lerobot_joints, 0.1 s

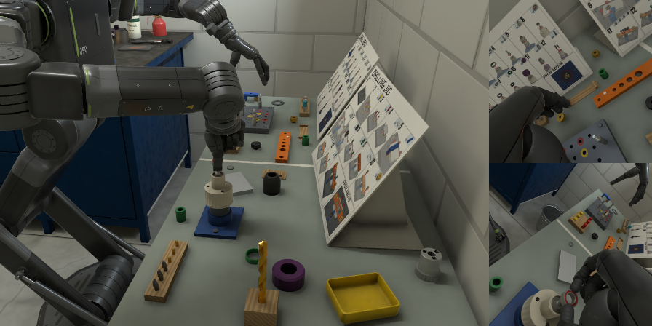R joints 82 59 -89 90 123 -70 -78, 438 -249 944, 2 3 -100, -16 99 3, 8, tips 18 30 107, 18 62 108, 6 45 62, -10 42 56, -22 41 51. L joints 73 70 -78 127 50 -70 62, 429 271 972, 0 0 -100, -100 0 0, 96, tips 15 12 123, 21 -106 124, 4 -106 125, -13 -107 122, -28 -104 102. Torso joints 326. Base. Camera 589 -980 1334, -12 88 -46, 99 13 -1
{"right_j1.pos": 81.5, "right_j2.pos": 59.0, "right_j3.pos": -88.9, "right_j4.pos": 89.7, "right_j5.pos": 122.8, "right_j6.pos": -70.1, "right_j7.pos": -78.2, "right_grip.pos": 8, "right_thumb_x.pos": 18.2, "right_thumb_y.pos": 30.4, "right_thumb_z.pos": 106.6, "right_index_x.pos": 17.8, "right_index_y.pos": 62.0, "right_index_z.pos": 108.1, "right_middle_x.pos": 6.3, "right_middle_y.pos": 44.8, "right_middle_z.pos": 62.5, "right_ring_x.pos": -10.1, "right_ring_y.pos": 42.1, "right_ring_z.pos": 56.2, "right_little_x.pos": -21.8, "right_little_y.pos": 41.3, "right_little_z.pos": 51.1, "left_j1.pos": 73.2, "left_j2.pos": 70.5, "left_j3.pos": -77.8, "left_j4.pos": 127.1, "left_j5.pos": 50.4, "left_j6.pos": -70.2, "left_j7.pos": 61.8, "left_grip.pos": 100, "left_thumb_x.pos": 15.1, "left_thumb_y.pos": 12.0, "left_thumb_z.pos": 123.1, "left_index_x.pos": 21.1, "left_index_y.pos": -105.7, "left_index_z.pos": 124.2, "left_middle_x.pos": 4.0, "left_middle_y.pos": -106.2, "left_middle_z.pos": 125.3, "left_ring_x.pos": -12.5, "left_ring_y.pos": -106.9, "left_ring_z.pos": 121.5, "left_little_x.pos": -28.1, "left_little_y.pos": -104.4, "left_little_z.pos": 102.2, "t1.pos": 325.9, "forward.pos": 0.0, "left.pos": 0.0, "turn_left.pos": 0.0}

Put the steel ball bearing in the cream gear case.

{"right_j1.pos": 81.3, "right_j2.pos": 58.5, "right_j3.pos": -89.0, "right_j4.pos": 89.1, "right_j5.pos": 122.7, "right_j6.pos": -70.3, "right_j7.pos": -78.4, "right_grip.pos": 0, "right_thumb_x.pos": 18.5, "right_thumb_y.pos": 35.5, "right_thumb_z.pos": 104.4, "right_index_x.pos": 18.9, "right_index_y.pos": 55.1, "right_index_z.pos": 105.4, "right_middle_x.pos": 6.3, "right_middle_y.pos": 44.8, "right_middle_z.pos": 62.4, "right_ring_x.pos": -10.6, "right_ring_y.pos": 41.6, "right_ring_z.pos": 56.7, "right_little_x.pos": -21.2, "right_little_y.pos": 40.9, "right_little_z.pos": 51.4, "left_j1.pos": 73.2, "left_j2.pos": 70.5, "left_j3.pos": -77.8, "left_j4.pos": 127.1, "left_j5.pos": 50.4, "left_j6.pos": -70.2, "left_j7.pos": 61.8, "left_grip.pos": 100, "left_thumb_x.pos": 15.0, "left_thumb_y.pos": 12.0, "left_thumb_z.pos": 123.1, "left_index_x.pos": 21.1, "left_index_y.pos": -105.6, "left_index_z.pos": 124.2, "left_middle_x.pos": 4.0, "left_middle_y.pos": -106.2, "left_middle_z.pos": 125.3, "left_ring_x.pos": -12.6, "left_ring_y.pos": -106.9, "left_ring_z.pos": 121.5, "left_little_x.pos": -28.1, "left_little_y.pos": -104.3, "left_little_z.pos": 102.2, "t1.pos": 325.9, "forward.pos": 0.0, "left.pos": 0.0, "turn_left.pos": 0.0}
